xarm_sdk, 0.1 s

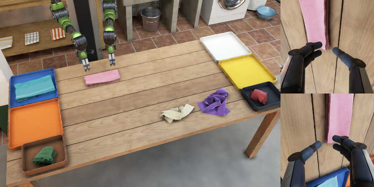R 563 -94 77, 38 4 -93, 92 9 38, 26, tips 0 -22 145, 12 21 146, -12 21 146. L 563 102 77, 37 -4 -93, -92 10 -37, 25, tips 0 22 146, 12 -20 147, -12 -21 147. Base. Camera 2057 -150 1393, -64 20 -74, 31 95 0
right.set_servo_cartesian([562.5, -93.6, 76.6, 157.8, -0.1, 95.9])
right.set_gripper_position(174)
right.move_thumb(0.0, -22.2, 145.3)
right.move_index(11.5, 20.6, 146.4)
right.move_middle(-11.5, 20.7, 146.4)
left.set_servo_cartesian([562.9, 102.2, 76.9, -158.1, 0.2, -95.9])
left.set_gripper_position(168)
left.move_thumb(0.0, 21.6, 146.1)
left.move_index(11.5, -20.4, 146.7)
left.move_middle(-11.5, -20.5, 146.8)
base.move(0.0, 0.0, 0.0)

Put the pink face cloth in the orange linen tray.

right.set_servo_cartesian([572.2, -95.5, 73.8, 158.9, -0.1, 95.4])
right.set_gripper_position(328)
right.move_thumb(0.0, -33.6, 145.3)
right.move_index(11.5, 32.3, 146.3)
right.move_middle(-11.5, 32.3, 146.3)
left.set_servo_cartesian([573.5, 103.3, 74.1, -159.1, 0.4, -96.0])
left.set_gripper_position(325)
left.move_thumb(0.0, 33.2, 146.0)
left.move_index(11.5, -32.1, 146.7)
left.move_middle(-11.5, -32.5, 146.7)
base.move(0.0, 0.1, 0.0)
